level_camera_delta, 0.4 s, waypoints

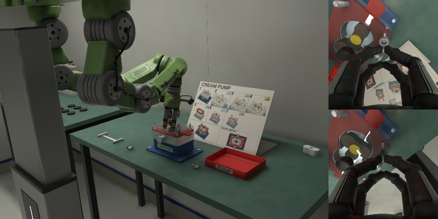R -10 462 1297, -18 98 2, -9 0 -100, 0, tips 18 -7 146, 18 7 146, -18 6 146, -18 -5 146. L 15 462 1450, 17 99 -2, 15 0 99, 0, tips 19 7 146, 18 -8 146, -18 -5 146, -18 5 147. Base. Camera 1465, -2 29 96, 100 7 0

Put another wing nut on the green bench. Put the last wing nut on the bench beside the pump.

R500489497500486499500t500514493i500480489m500481489r500519489 L500489504500486500500t500494497i500508496m500509495r500490495 B500500500
